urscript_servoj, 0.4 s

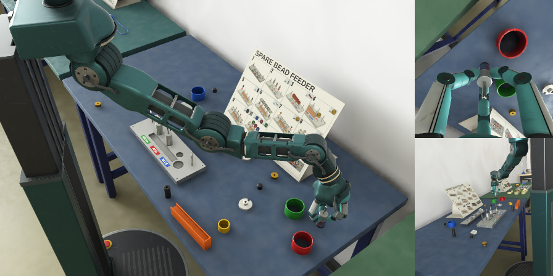R joints 25 54 42 -14 -58 -159, 642 -285 86, 0 0 -100, -74 68 0, 19, tips 0 -17 153, 17 10 152, -14 8 153. Torso joints 680. Base. Camera 187 -930 1078, 13 72 -69, 98 -20 -1
servoj([0.4329, 0.9497, 0.7279, -0.2371, -1.0173, -2.7769])
rq_move(223)
set_thumb([0.000, -0.017, 0.153])
set_index([0.017, 0.010, 0.152])
set_middle([-0.014, 0.008, 0.153])
set_torso([0.680])
set_base([0.000, 0.000, 0.0000])

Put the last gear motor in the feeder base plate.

servoj([0.4334, 0.9475, 0.7351, -0.2360, -1.0228, -2.7790])
rq_move(248)
set_thumb([0.000, -0.001, 0.145])
set_index([0.000, 0.000, 0.142])
set_middle([0.004, -0.004, 0.141])
set_torso([0.724])
set_base([0.000, 0.000, 0.0002])
